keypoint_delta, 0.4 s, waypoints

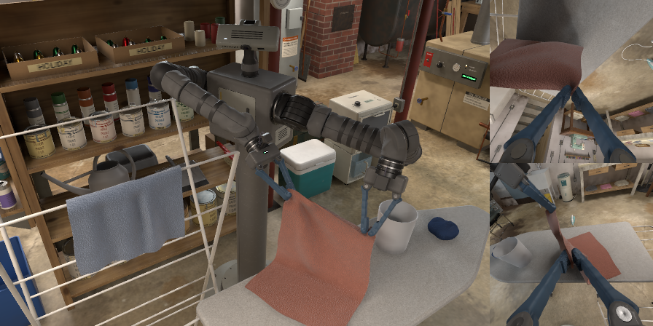R 129 700 947, 54 53 -66, -78 3 -62, 3. L 324 708 799, -26 89 -37, 82 0 -58, 2. Camera 1832, 0 53 85, 100 0 0

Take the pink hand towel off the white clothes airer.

R511543529496519518504519522 L513564538501507519509507515
